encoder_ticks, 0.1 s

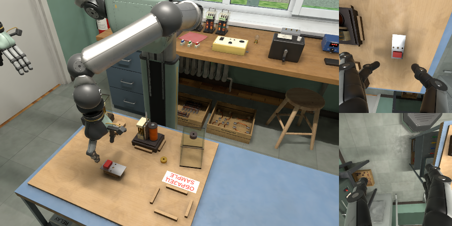R joints -28 133 25 104 -70 34 40, 496 -406 269, 0 0 -100, 0 100 0, 126, tips 0 -75 145, 23 74 147, 0 74 147, -23 74 147. L joints 109 10 -128 64 -68 34 -36, 649 139 139, -5 0 -100, 100 1 -5, 72, tips 0 46 145, 23 -97 134, 0 -44 147, -23 -97 134. Torso joints 730. Base. Camera 1070 558 755, -71 -30 -64, -38 92 0
1735,3565,2335,3230,1254,2432,2505,126,0,-75,145,23,74,147,0,74,147,-23,74,147,3291,2164,587,2778,1279,2436,1636,72,0,46,145,23,-97,134,0,-44,147,-23,-97,134,730,0,0,2048

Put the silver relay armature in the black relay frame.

1737,3564,2335,3232,1253,2432,2505,126,0,-75,145,23,74,147,0,74,147,-23,74,147,3259,2160,583,2764,1302,2412,1641,72,0,46,145,23,-101,130,0,-44,146,-23,-101,130,730,0,0,2048
